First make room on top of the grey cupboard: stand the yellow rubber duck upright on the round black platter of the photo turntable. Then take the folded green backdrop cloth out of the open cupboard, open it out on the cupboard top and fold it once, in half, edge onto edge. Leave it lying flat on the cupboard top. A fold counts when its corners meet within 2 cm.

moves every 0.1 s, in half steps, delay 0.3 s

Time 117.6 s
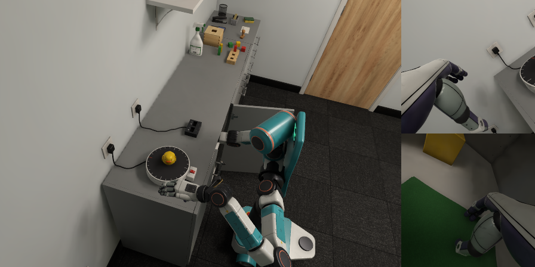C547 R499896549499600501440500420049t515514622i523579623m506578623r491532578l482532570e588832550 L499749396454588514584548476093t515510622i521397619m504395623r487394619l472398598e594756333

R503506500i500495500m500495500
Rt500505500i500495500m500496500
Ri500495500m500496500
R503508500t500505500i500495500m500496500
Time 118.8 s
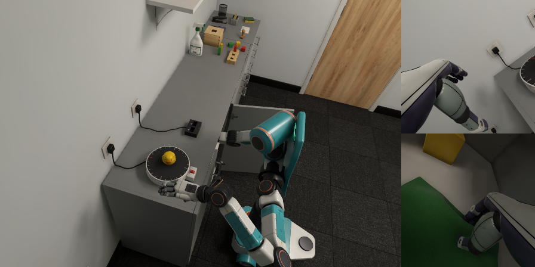C547 R499896549499600501440500420023t515523622i523560622m506562622r491532578l482532570e587832550 L499749396454588514584548476093t515510622i521397619m504395623r487394619l472398598e594756333

R501508498t500506500i500497499m500496500
Rt500506500i500496499m500496500
Rt500506500i500499500m500496501
Rt500505500i500502501m500496501
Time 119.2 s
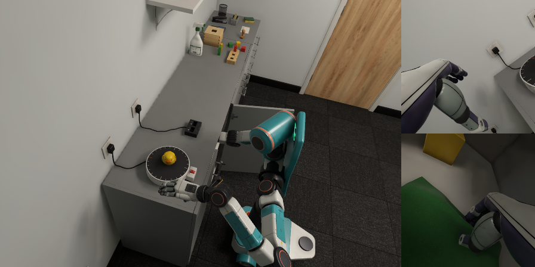C547 R499896549500600501440500420015t515528622i523559622m506557622r491532578l482532570e587832550 L499749396454588514584548476093t515510622i521397619m504395623r487394619l472398598e594756333

Rt500505500i500501500m500496500
Rt500505500i500496499m500496500
Rt500506500i500497499
Rt500501500i500502501
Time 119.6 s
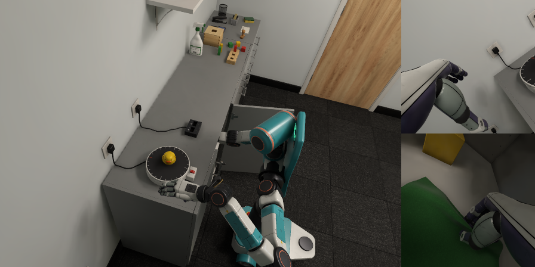C547 R499896549499600500440500420005t515534622i524558622m506551623r491532578l482532570e587831550 L499749396454588514584548476093t515510622i521397619m504395623r487394619l472398598e594756333

R506508500i501500500m500499499
Ri500498500
Ri500496499
Ri500496499
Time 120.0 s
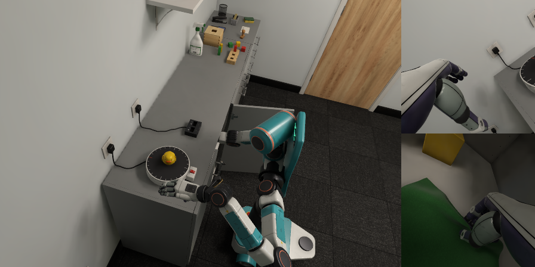C547 R499896549499600500440500420003t515535623i524557622m507549624r491532578l482532570e587831550 L499749396454588514584548476093t515510622i521397619m504395623r487394619l472398598e594756333

Ri500495499
R504510498i500495498
Rt502518493i498493497m498491495r500499498l501500499
Rt505533483i495487494m497483490r500499496l501500497
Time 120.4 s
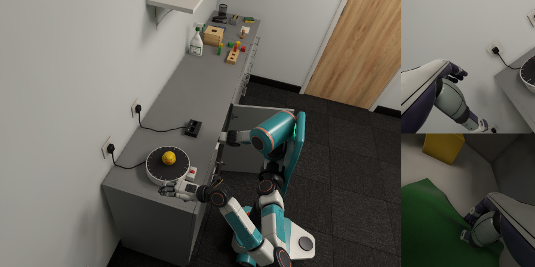C547 R499896549499600500440500420002t515535623i524553621m507550623r491532578l482532570e587832550 L498749396454588514584548476093t515510622i521397619m504395623r487394619l472398598e594756333

Rt508544472i494482491m497477485l502499496
R503508500i493484492r500499496l502500496
Rm497477485r500499496l502500496
Ri494483491r500499496l501499496
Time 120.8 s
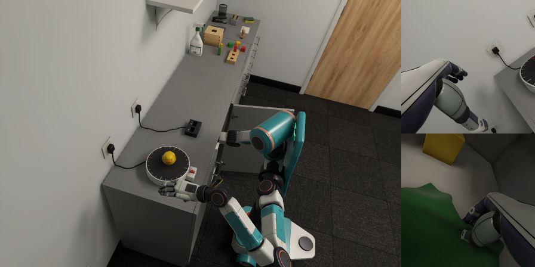C547 R499896548499600500440500420000t514537622i525548619m506549623r491531576l482532568e587832550 L499749396454588514584548476093t515510622i521397619m504395623r487394619l472398598e594756333

Rt508543472i494482490r500499496l501499496
Rr500499496l501499496
R502496501500500500500i494482490r500499496
R516482503497500500500r500499496l500500498
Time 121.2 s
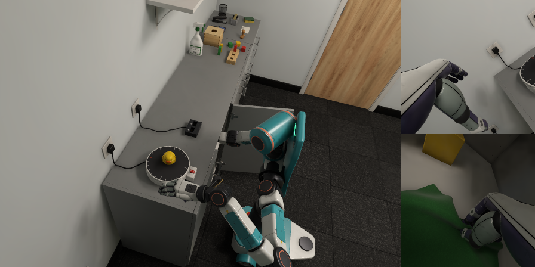C547 R499896549499600500440500420000t514537622i523549619m506549623r491530572l483531562e587832550 L499749396454588514584548476093t515510622i521397619m504395623r487394619l472398598e594756333

R529464507493500502500r500500496l500501499
R536450510490502505500r500500496l500501499
R540444509489502506500r500500496l500501499
R554448505490502505500
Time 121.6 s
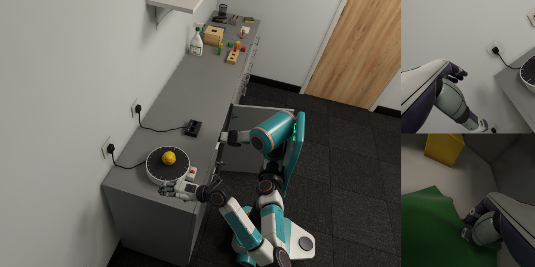C547 R500895549499600500440499420000t514538622i523549619m506549623r492528568l484530558e589833551 L498749396454588514584548476093t515510622i521397619m504395623r487394619l472398598e594756333

R569456497490502505500
R587466489492502506500
R600476484492504506500
R605480481490504505500r500501498
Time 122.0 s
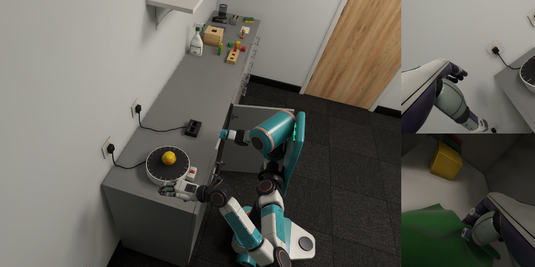C547 R512882550494600492438490422000t515538622i523549619m506549623r492528565l483531556e603837557 L498749396454588514584548476093t515510622i521397619m504395623r487394619l472398598e594756333

R604482479490504505500
R602482481490504505500
R604482482492504506500
R605480481492506506500e615494481
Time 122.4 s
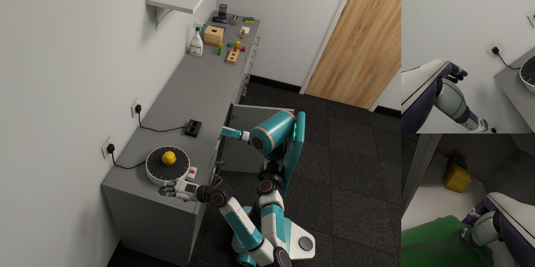C547 R533876546489598487437483424000t515538622i523549619m506549623r492529564l483531556e627842561 L498749396454588514584548476093t515510622i521397619m504395623r487394619l472398598e594756333

R602474481489506506500e613490472
R597462481486504509500e607482469
R588448482485504511500e598478464
R575432484482504514500e583480461
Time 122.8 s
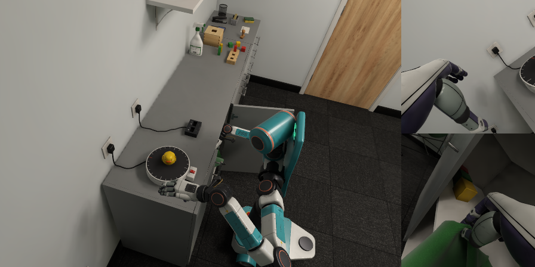C547 R553872543484597483435476428000t514538622i523549619m506549623r492529564l483531556e653841559 L498749396454588514584548475093t515510622i521397619m504395623r487394619l472398598e594756333

R562420488481504515500e570484460
R555412489481504518500
R546414490481504518500
R535432491482502514500
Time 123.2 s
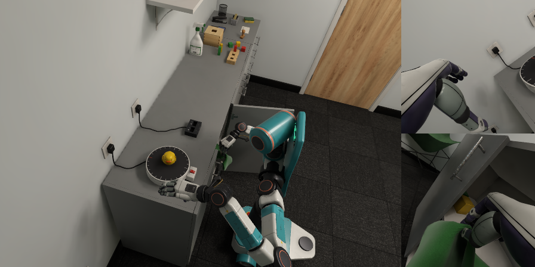C547 R573860538474593473436463433000t514538622i523549619m506549623r492529564l483531556e675837551 L498749396454588514584548476093t515510622i521397619m504395623r487394619l472398598e595756333

R522456496489502509500
R511478499493502505500
hold
hold
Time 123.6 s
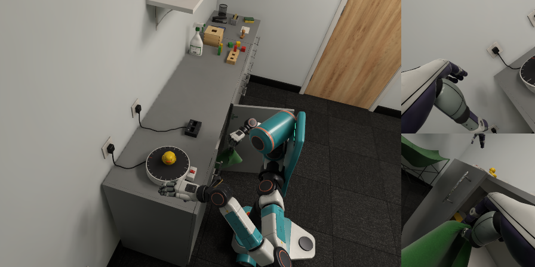C547 R583841535461584462440446441000t514538622i523549619m506549623r492529564l483531556e686834543 L498749396454588514584548476093t515510622i521397619m504395623r487394619l472398598e595756333

hold
hold
hold
R499500502
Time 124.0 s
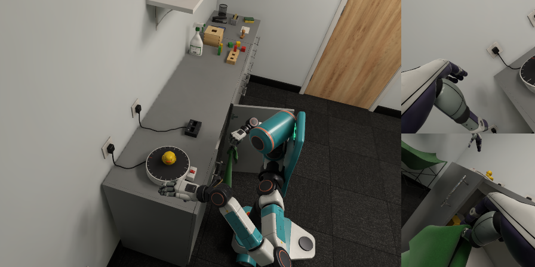C547 R584840535460583460440444443000t514538622i523549619m506549623r492529564l483531556e687834541 L498749396454588514584548476093t515510622i521397619m504395623r487394619l472398598e595756333

hold
hold
hold
hold
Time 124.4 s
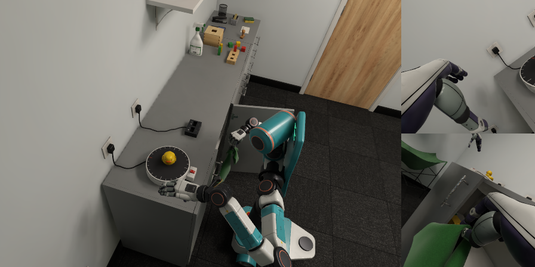C547 R584840536460583460440444443000t514538622i523549619m506549623r492529564l483531556e687834541 L498749396454588514584548476093t515510622i521397619m504395623r487394619l472398598e595756333

hold
hold
R503498500 L503496500
R503488500e500494500 L503486500e500490500
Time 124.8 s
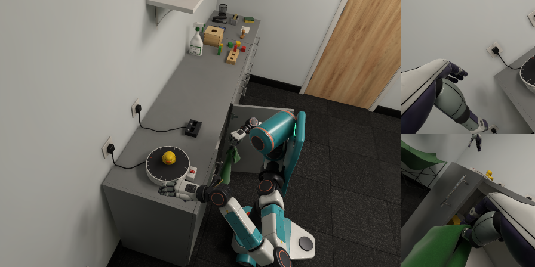C547 R584840536460583460440444443000t514538622i523549619m506549623r492529564l483531556e687834541 L498749396454588514584548476093t515510622i521397619m504395623r487394619l472398598e595756333

R500476500502500501500e499482502 L503474500e500478500
R500464500e499470502 L503464500e498470499
R500456500e499464504 L503454497e494468498
R500448500e499462507 L501446498499500502500e484472500
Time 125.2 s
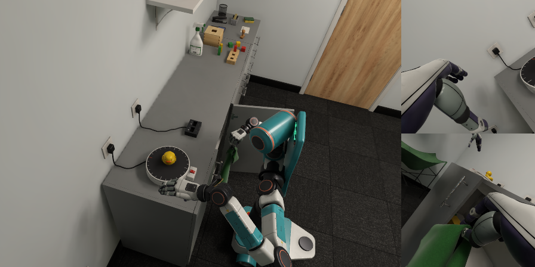C547 R584838536460583461440444443000t514538622i523549619m506549623r492529564l483531556e687834541 L499746396454588514584548476093t515510622i521397619m504395623r487394619l472398598e595755333

R500448500e499462507 L502450501e480476501
R501456498e500464503 L500458500e484476500
R501460498e500464503 L500460500e483478501
R502460501e500464503 L500458500e475488504
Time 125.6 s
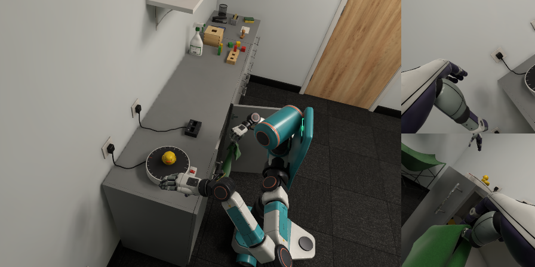C547 R584827536459583461440444443000t514538622i523549619m506549623r492529564l483531556e686826542 L499736395453587513584548475093t515510622i521397619m504395623r487394619l472398598e593749332

R502462501e500464503 L500462500e475494504
R500460500e500464503 L500462500e443524516
R500460500e500462503 L500460500e450516517
R498460499e500462503 L497460503e477484511
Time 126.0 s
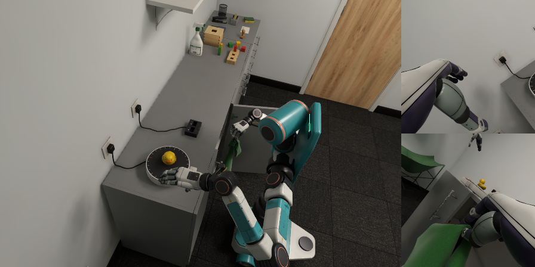C547 R584818536460583461440444443000t514538622i523549619m506549623r492529564l483531556e687818543 L499726395453587513584549475093t515510622i521397619m504395623r487394619l472398598e588744333

R503462500e500462503 L503462500e492472506
R502462501e500464503 L502460501e490472505
R500462500e500464503 L499464502e489472506
R500462500e500464503 L499464502e492472506
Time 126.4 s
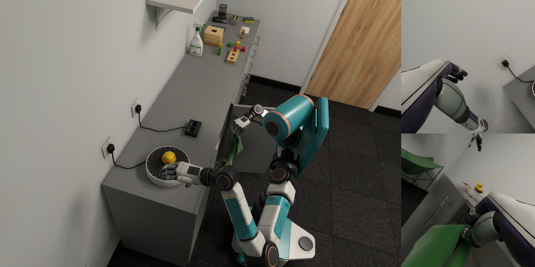C547 R584810535460583461440444443000t514538622i523549619m506549623r492529564l483531556e687810544 L499719395453587513584548475093t515510622i521397619m504395623r487394619l472398598e580745336

R500464500e499464502 L500464500501500498500e496470505
R500468500e500464500 L500470500e503466500
R500478500e503468497 L497480500e511466496
Re501482498
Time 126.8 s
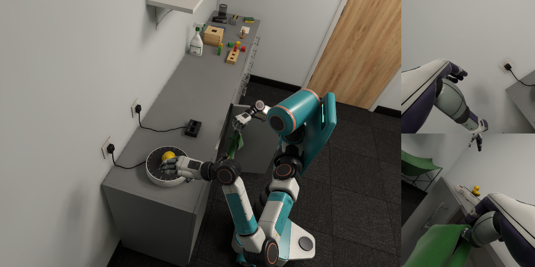C547 R584801536460583461440444443000t514538622i523549619m506549623r492529564l483531556e687802545 L499710396453588513584548475093t515510622i521397619m504395623r487394619l472398598e578739337

hold
R500498500498500499500
hold
hold
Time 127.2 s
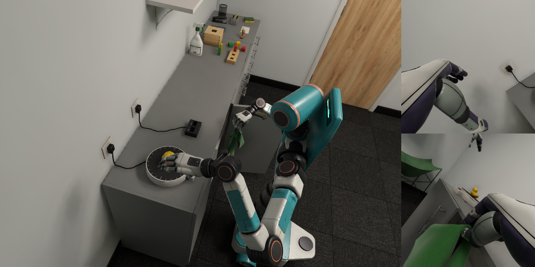C547 R584798536460583461440444443000t514538622i523549619m506549623r492529564l483531556e687795544 L499706396454588514584548476093t515510622i521397619m504395623r487394619l472398598e579732337

hold
hold
hold
hold
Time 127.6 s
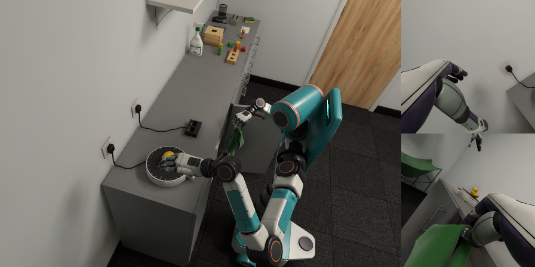C547 R584798536460583460440444443000t514538622i523549619m506549623r492529564l483531556e687795545 L499706396454588514584548476093t515510622i521397619m504395623r487394619l472398598e579733337

hold
hold
hold
hold
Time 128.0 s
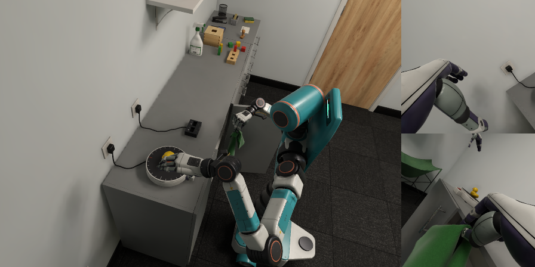C547 R584798536460583460440444443000t514538622i523549619m506549623r492529564l483531556e687795545 L498706396454588514584548476093t515510622i521397619m504395623r487394619l472398598e579733337

hold
hold
hold
hold
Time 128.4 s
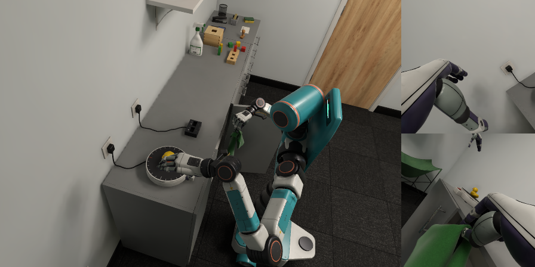C547 R584798536460583460440444443000t514538622i523549619m506549623r492529564l483531556e687795545 L498706396454588514584548476093t515510622i521397619m504395623r487394619l472398598e579733337

hold
hold
hold
hold
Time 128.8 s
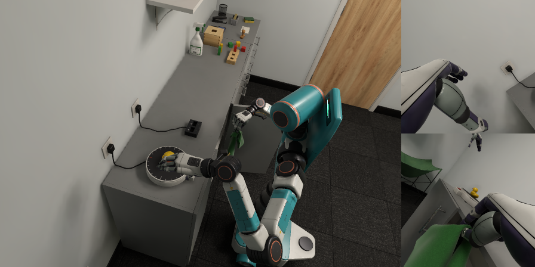C547 R584798536460583460440444443000t514538622i523549619m506549623r492529564l483531556e687795545 L498706396454588514584548476093t515510622i521397619m504395623r487394619l472398598e579733337

hold
hold
hold
hold
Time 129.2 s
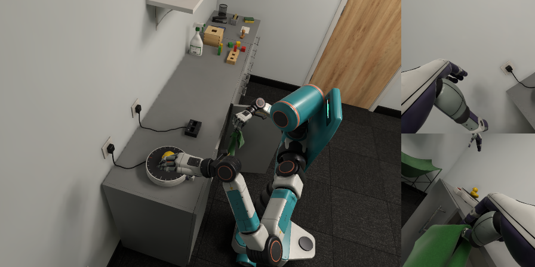C547 R584798536460583460440444443000t514538622i523549619m506549623r492529564l483531556e687795545 L498706396454588514584548476093t515510622i521397619m504395623r487394619l472398598e579733337

hold
hold
hold
hold
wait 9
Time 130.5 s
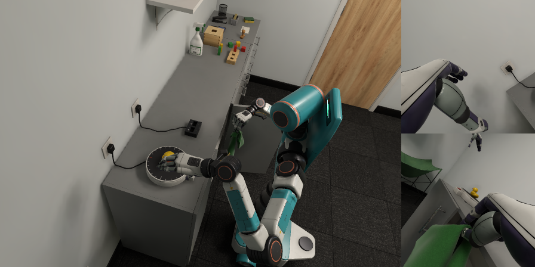C547 R584798536460583460440444443000t514538622i523549619m506549623r492529564l483531556e687795545 L499706396454588514584548476093t515510622i521397619m504395623r487394619l472398598e579733337

hold
hold
R494474495 L504500514505504497500t500499500i500501500m500501500r500501500l500501500
R487444491 L508502531512510492500t500495500i500504501m500505500r500505500l500503502
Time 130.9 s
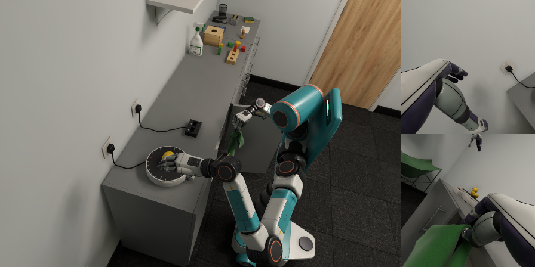C547 R584798536460583460440444443000t514538622i523549619m506549623r492529564l483531556e687795545 L499706396454588514584548476093t515510622i521397619m504395623r487394619l472398598e579733337

R480422490502500501500 L510504543516516488500t500492500i500507502m500508500r500508500l500505503
R474408487 L512504553520520486500t500490500i500509503m500510500r500510500l500507504
R472400486 L512504556522520484500t500490500m500511500r500510500l500507503
R474398485 L512504556523518483500t500489500i500506501m500511500r500510500l501507503
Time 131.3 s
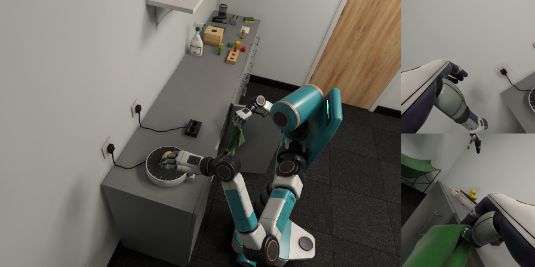C547 R582792535460583461440444443000t514538622i523549619m506549623r492529564l483531556e685794548 L499706399457588519585547475093t515508622i521398619m504397623r488396620l472400599e577734338

R474400487 L512502559525516484500t500489500i500507501m500511500r500511500l501508503
R471400490 L514502560526516483500t500491500i500508501m500510500r500511500l500507502
R468400491 L514502563527514481500t500493500i500510501m500510500r500511500l500508502
R467402492 L513500564527512481500t500495500i500510500m500511500r500511500l500509502
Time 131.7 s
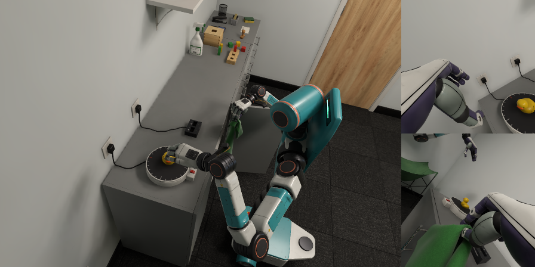C547 R576770532460583461440444442000t515538622i523549619m506549623r492529564l483531556e675789563 L503708412472588539586541469071t515495622i521408622m504410623r488410620l472409603e570738343

R466402497 L514498566526512480500t500495500i500510500m500505500r500505500l500506502
R466404499 L514498566526510480500t500494500i500508500m500505500r500505500l500506501
R469414499 L511498560524506481500t500493500i500504500m500504500r500504500l500506501
R473424497e484400534 L510498552522506484500t500497500i500502500m500501500
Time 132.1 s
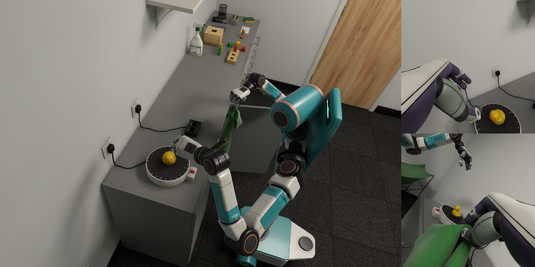C547 R568745529460583461440445442000t515538622i523549619m506549623r492529564l483531556e661773580 L507708429491579560588534468046t515484622i521421623m504426623r488425620l472421607e563743349

R474430499 L510498549520506486500t501491498i500510499m500505499
R476434500e460456512 L510498546519504485500t500499500i500503500m500501500
R476436500e426500502 L509498545518504486500t500498500i500502500m500501500
R473436500e408516496 L510500546516506488500i500497500m500499500
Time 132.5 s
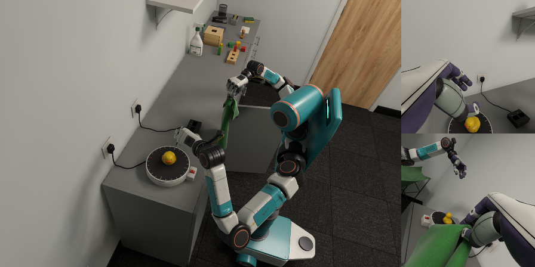C547 R561727529460583461440445442000t515538622i523549619m506549623r492529564l483531556e654750591 L509707442505568574591528468035t515478622i521427623m504429623r488430620l472427608e557747356

R469432505499500504500e400508489 L512500553520506486500
R465430506 L515500561522504484500t499500500i500499500
R469438508497500503500 L517500566520502483500
R478450510497498503500 L520500563519502485500
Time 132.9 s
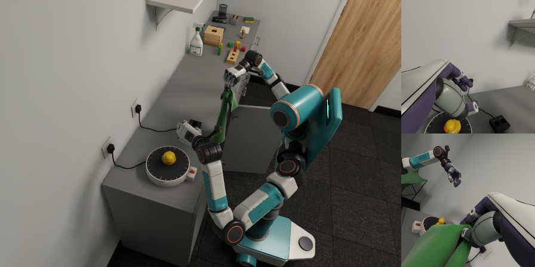C547 R555713530460583461441444442000t515538622i523549619m506549623r492529564l483531556e639745592 L512706453514556582592522468030t516475622i521431623m504430623r488430620l472427608e553751361

R475460510497498503500 L517502560519502487500
R467462511497498503500 L514502560518502486500
R465462512497498503500 L514502560518502486500
R470462513497498503500 L515502561516500488500
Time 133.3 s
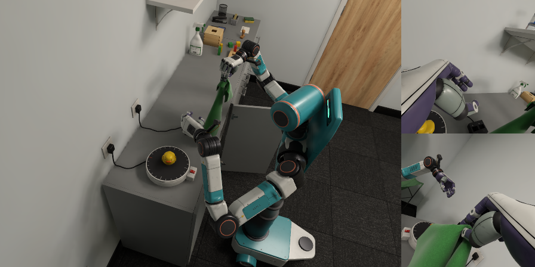C547 R549700532459581459442442443000t515538622i523549619m506549623r492529564l483531556e624742589 L516706468522540589594516469030t515475622i521430623m504430623r488430620l472427608e549756370

R472462513498500506500 L518502561516500488500
R472462513498500506500 L518500561518502486500
R470464516497500503500 L515502564518502486500
R469464518497500503500 L515504564516502488500
